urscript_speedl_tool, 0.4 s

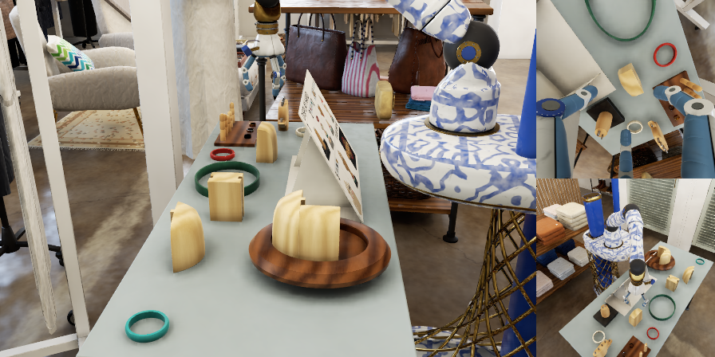R -5 409 1582, 0 100 -1, -37 1 93, 88, tips 0 -53 147, 45 26 146, -45 26 146. Base. Camera 631, -1 40 92, 100 1 0

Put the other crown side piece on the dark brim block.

speedl(in_tool([-0.011, 0.017, 0.176, 0.00, 0.00, 0.03]), a=5)
rq_move(97)
set_thumb([0.000, 0.000, 0.000])
set_index([0.000, 0.000, 0.000])
set_middle([0.000, 0.000, 0.000])
set_base([0.000, 0.000, 0.000])
